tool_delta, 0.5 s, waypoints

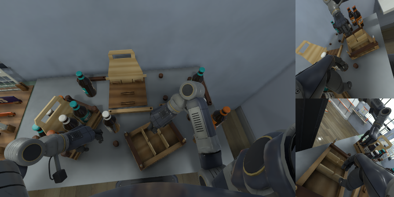R 53 624 208, -4 100 1, -89 -3 -46, 28, tips 15 25 124, 24 69 126, 6 69 125, -10 40 66, -21 39 60. L -223 602 131, 0 100 -1, -75 0 -66, 41, tips 15 -19 124, 24 -75 125, 6 -74 125, -10 -40 66, -21 -39 59. Base. Head -6 60. Camera 735, 0 87 50, 100 0 0

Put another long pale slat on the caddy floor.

R499501466500500500499t500500500i500500500m500500500r500500500l500500499 L500499500500500500501t500500500i500499500m500500500r500500500l500500499 B500500500 E500500
